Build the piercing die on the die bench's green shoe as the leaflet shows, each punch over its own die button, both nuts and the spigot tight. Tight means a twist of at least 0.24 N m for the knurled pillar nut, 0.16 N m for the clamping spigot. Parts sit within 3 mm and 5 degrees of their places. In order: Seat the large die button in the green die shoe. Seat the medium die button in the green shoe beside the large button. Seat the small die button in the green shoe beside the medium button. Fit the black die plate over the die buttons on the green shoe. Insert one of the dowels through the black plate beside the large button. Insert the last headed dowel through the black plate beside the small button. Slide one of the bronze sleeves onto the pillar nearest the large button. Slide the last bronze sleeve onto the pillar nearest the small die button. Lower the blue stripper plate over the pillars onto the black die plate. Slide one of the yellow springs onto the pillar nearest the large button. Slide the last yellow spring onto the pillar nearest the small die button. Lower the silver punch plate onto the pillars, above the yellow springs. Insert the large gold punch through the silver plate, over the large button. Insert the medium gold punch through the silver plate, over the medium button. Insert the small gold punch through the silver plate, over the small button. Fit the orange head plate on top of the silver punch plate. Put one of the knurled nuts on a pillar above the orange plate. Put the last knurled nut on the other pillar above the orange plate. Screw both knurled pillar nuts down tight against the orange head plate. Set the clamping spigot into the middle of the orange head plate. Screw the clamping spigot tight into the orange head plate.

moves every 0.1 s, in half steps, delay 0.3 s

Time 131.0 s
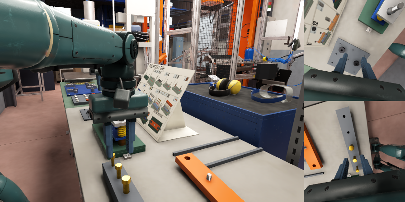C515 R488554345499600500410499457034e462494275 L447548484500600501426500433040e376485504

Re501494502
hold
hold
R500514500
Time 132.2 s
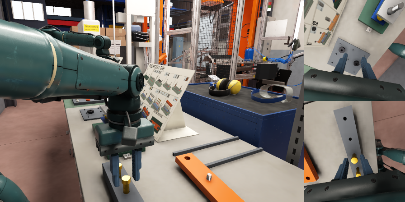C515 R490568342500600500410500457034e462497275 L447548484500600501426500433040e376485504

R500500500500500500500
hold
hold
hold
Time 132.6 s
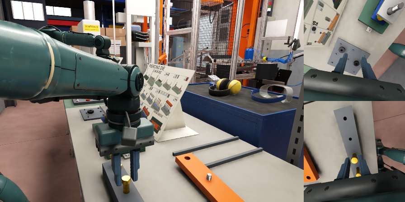C515 R490567342500600500410500457021e462497275 L447548484500600501426500433040e376485504

R500498500
R498484501
R498466501
R499438503
R498418508
R491420531
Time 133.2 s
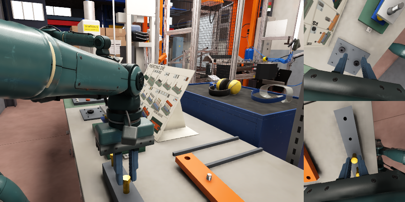C515 R490566342500600500410500457019e462497275 L447548484500600501426500433040e376485504

R486438558
R482448582
R479452595e550460573
R476456597e546458582
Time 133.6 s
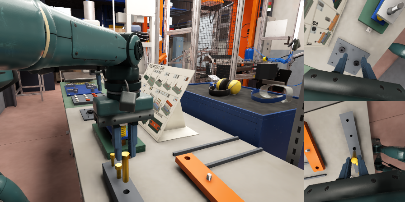C515 R489552345500600500410500457019e462494275 L447548484500600501426500433040e376485504

R475456600e541460585
R477456599e535464587
R475454600e529464593
R475454600e521464595
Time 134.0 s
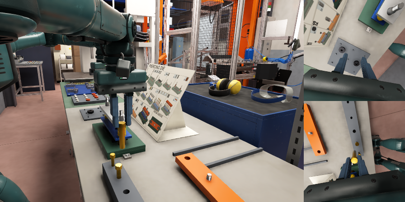C515 R485542363500600499410500457019e472486290 L447548484500600501426500433040e376485504

R475456600
R477456599
R477460596
R477474596
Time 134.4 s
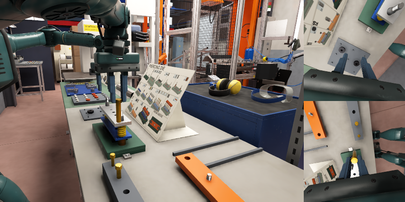C515 R480532384500600499410500457019e479478310 L447548484500600501426500433040e376485504

R479496591
R484534569
R491564543e502522541
R497566518e504522518
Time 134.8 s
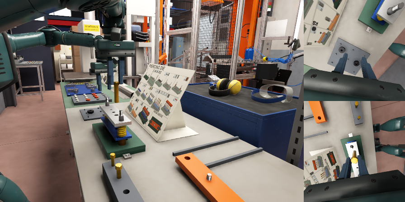C515 R475524404500600499410500457019e479473331 L447548484500600501426500433040e376485504

R499548506
R499524498
R499508498
hold
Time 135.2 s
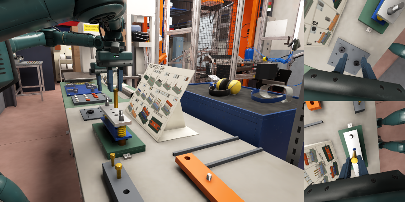C515 R473534415500600499410500457019e479476341 L447548484499600501426500433040e376485504

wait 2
R500500500
R500504500
R500508500
R500512500503500501500
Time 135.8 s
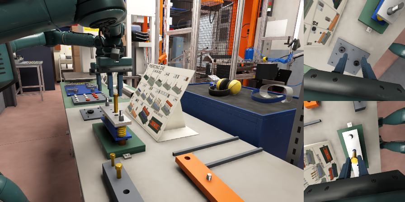C515 R473538415500600500410500457019e480478341 L447548484500600501426500433040e376485504

R500512500
R502512499
R500512500
R500512500
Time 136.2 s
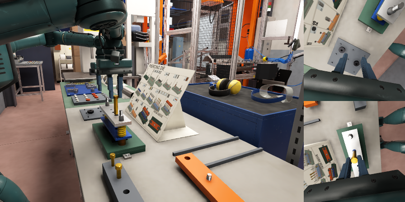C515 R473539415500600501410500457019e480479341 L447548484500600501426500433040e376485504

R500510500
R500510500
R500512500
R500512500
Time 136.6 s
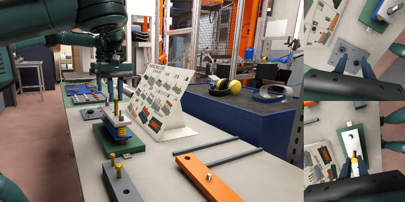C515 R473542415500600501410500457019e480480341 L447548484500600501426500433040e376485504

R500510500
R500510500
R500512500
R500512500
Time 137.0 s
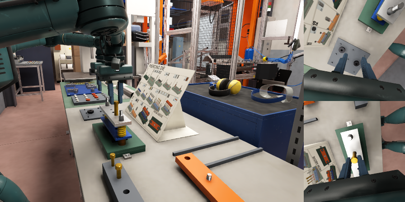C515 R473544415500600501410500457019e481481341 L447548484500600501426500433040e376485504

R500510500
R500510500
R500512500
R500512500
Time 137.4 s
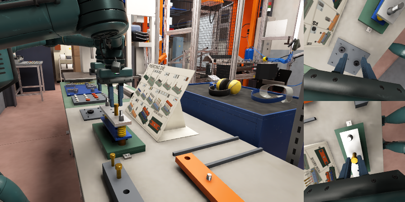C515 R473547415500600501410500457019e481482341 L447548484500600501426500433040e376485504

R500510500
R500510500
R500512500
R500512500
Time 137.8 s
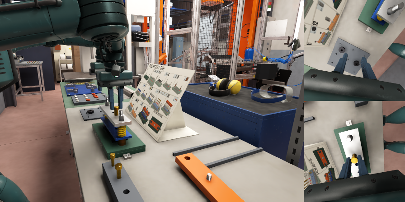C515 R473549415500600501410500457019e481484341 L447548484500600501426500433040e376485504

R500512500
R500510500
R500510500
R500510500
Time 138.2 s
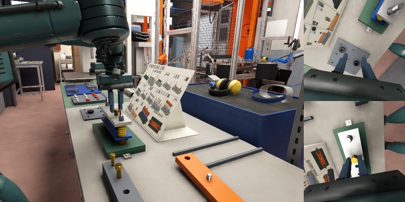C515 R473552415500600501410500457019e481485342 L447548484500600501426500433040e376485504

R500510500
hold
hold
hold
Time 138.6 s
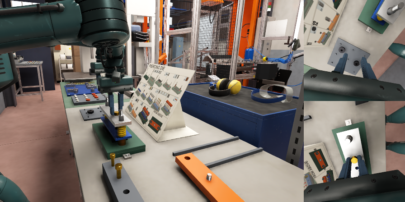C515 R473554415500600501410500457019e482486342 L447548484500600501426500433040e376485504

R500502500500500500512
hold
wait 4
R500490500
R500476500
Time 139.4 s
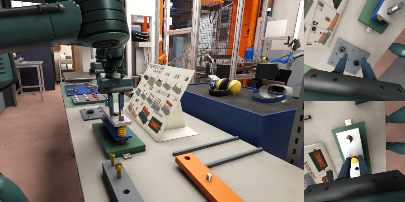C515 R473555415500600501410500457027e482486342 L447548484500600501426500433040e376485504

R501454494
R503430482
R508428460
R512450432e497468431
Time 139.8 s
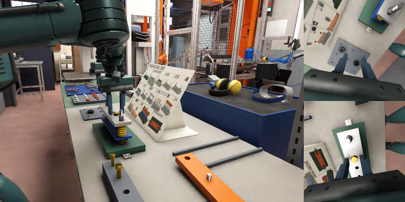C515 R473552415500600501410500457031e482486342 L447548484500600501426500433040e376485504

R517478410e499486411
R518500400e497504401
R519514394498500501500
R520520396
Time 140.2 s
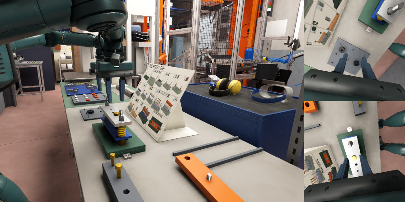C515 R474540407500600501410501457031e481479332 L447548484500600500426500433040e376485504

R520518396
R519518394
R520522396
R520528399
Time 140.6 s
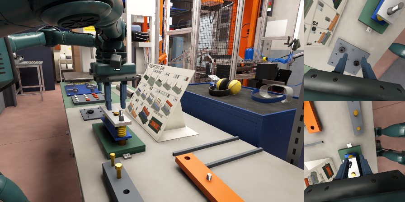C515 R478541386500600501410501457031e480481311 L447548484500600500426500433040e376485504

R516544412e460528424
R514566435e470528448
R507570463e485524476
R502556485
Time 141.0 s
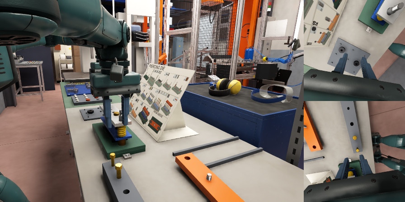C515 R482546364500600501410500457031e472488290 L447548484500600500426500433040e376485504

R501532497
R500514500
hold
hold
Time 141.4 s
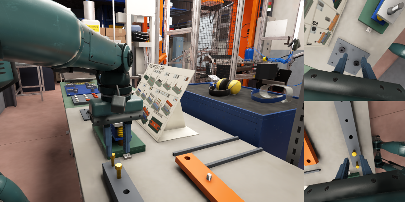C515 R484559355500600501410500457031e468493282 L447548484500600501426500433040e376485504

R501512502
R503526501498500501500
R502534499
R500530500
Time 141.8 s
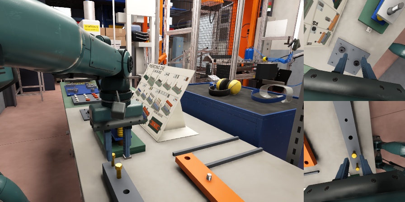C515 R484561355500600501410500457031e468493283 L447548484500600501426500433040e376485504

R497520499
hold
hold
R500500500500500500475
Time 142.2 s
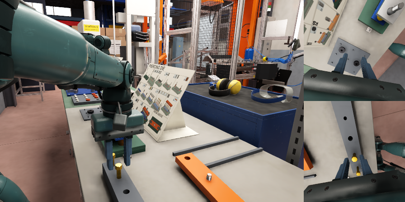C515 R484567355499600500410499457031e469495284 L447548484500600501426500433040e376485504

hold
hold
hold
hold
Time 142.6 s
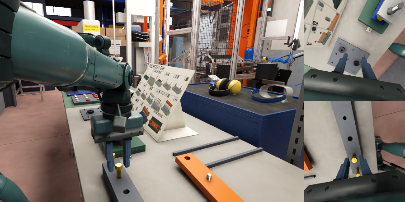C515 R484567355499600500410499457024e469495284 L447548484500600501426500433040e376485504

hold
R500496500
R500482500
R501462502
R501432502
R495408508
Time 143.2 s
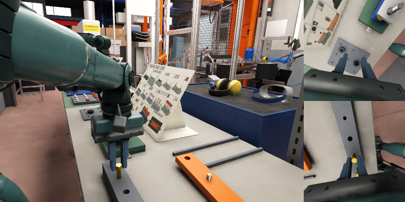C515 R484567355499600500410499457016e469495284 L447548484500600501426500433040e376485504

R483406529e507462515
R469422552e522458543
R456446574e533460564
R449464588500500500500e537464583
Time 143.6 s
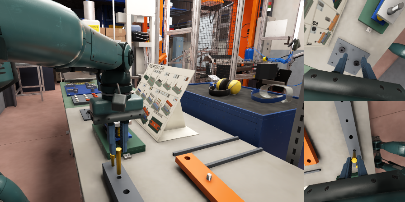C515 R484554355500600500410500457016e468492283 L447548484500600501426500433040e376485504

R449472600e537464595
R454474601e531466603
R464474605
R473474608
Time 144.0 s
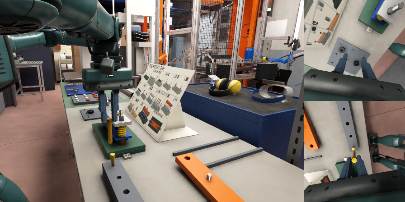C515 R475542369500600499410500457016e474483295 L447548484499600501426500433040e376485504

R486474610
R497474610
R505472610
R507478606e485484601
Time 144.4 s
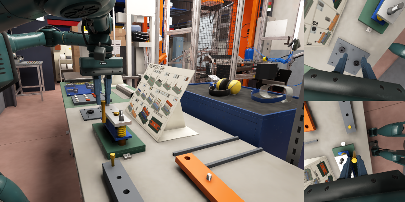C515 R468536391500600499410499457016e480477318 L447548484500600501426500433040e376485504

R508498589e486496584
R508518566
R506534536
R506536513
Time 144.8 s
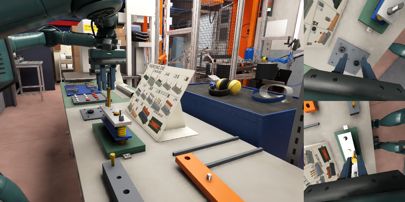C515 R468531414499600499410499457016e479474341 L447548484500600501426500433040e376485504

R503524501
hold
hold
hold
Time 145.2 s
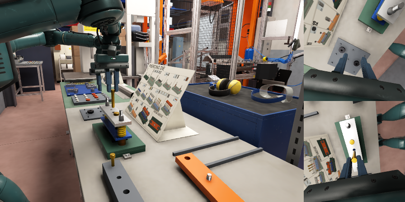C515 R469536423499600499410499457016e478477350 L447548484500600501426500433040e376485504

hold
hold
R501500497
hold
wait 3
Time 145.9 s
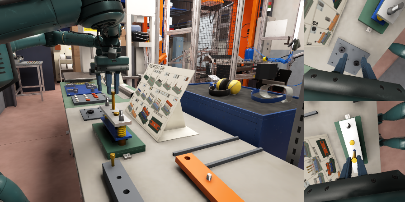C515 R469537423499600500410499457016e478477349 L447548484500600501426500433040e376485504

R498504501
R498508501
R498510501
R498510501
R500512500
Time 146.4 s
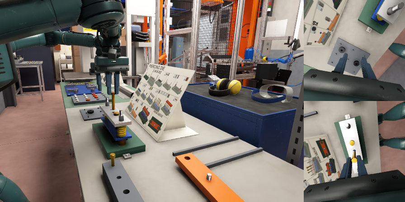C515 R469538423499600500410499457016e478478349 L447548484500600501426500433040e376485504

R500512500
R500510500
R500510500
R500510500
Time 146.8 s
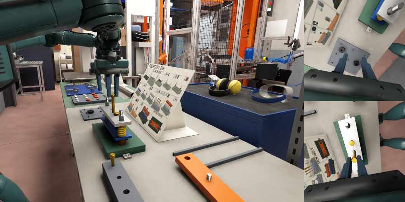C515 R469540423499600500410499457016e478479350 L447548484500600501426500433040e376485504

R500512500
R500512500
R500510500
R500510500
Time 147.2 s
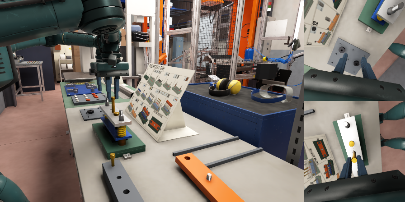C515 R469542423499600500410499457016e478480350 L447548484500600501426500433040e376485504

R500512500
R500512500
R500510500
R500510500
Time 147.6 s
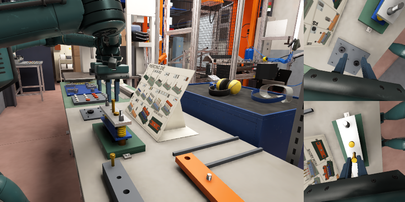C515 R469545423499600500410499457016e479481350 L447548484500600501426500433040e376485504

R500510500
R500510500
R500510500
R500512500
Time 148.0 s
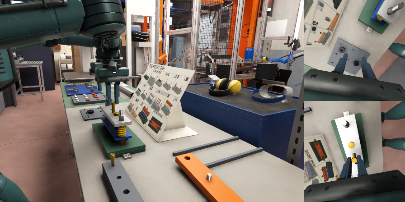C515 R469547423499600500410499457016e479482350 L447548484500600501426500433040e376485504

R500512500
R500510500
R500510500
R500510500
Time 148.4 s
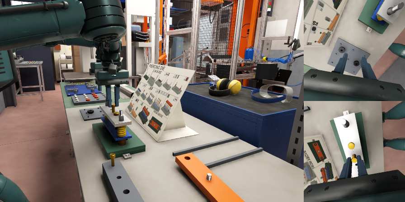C515 R469550423499600500410499457016e479483350 L447548484500600501426500433040e376485504

R500510500
R500510500
R500512500
R500512500
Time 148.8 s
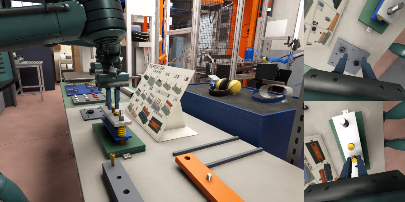C515 R469552423499600500410499457016e479485351 L447548484500600501426500433040e376485504

R500510500
hold
hold
R500502500500500500512
